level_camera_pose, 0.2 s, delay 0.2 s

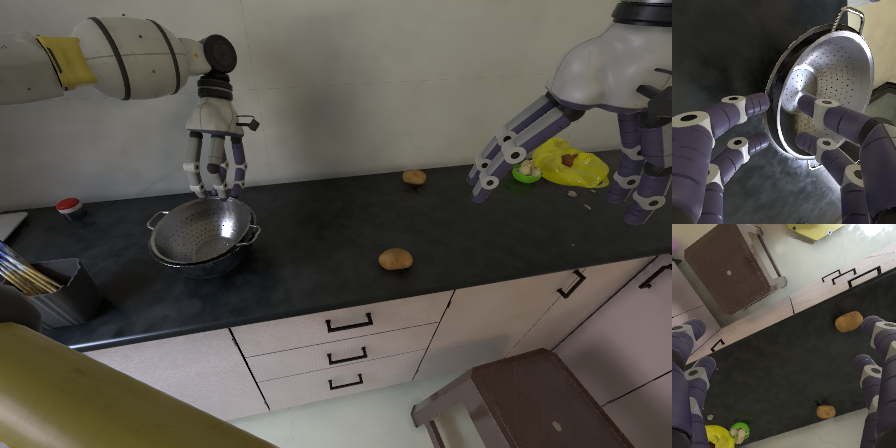R 370 272 398, 0 100 0, -97 0 25, 202, tips 29 -117 235, 29 116 235, -29 116 235, -29 -116 235. L -326 440 647, -6 89 -45, -12 -46 -88, 36, tips 29 30 234, 29 -32 234, -29 -34 234, -29 30 235. Camera 1453, 0 66 75, 100 0 0
R592568350500600500403500525202t500500500i500500500m500500500r500500500 L419610412494589455488454412036t500500500i500500500m500500500r500500500

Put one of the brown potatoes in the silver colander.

L419601414494589455488454412033i500502501m500504501r500499500
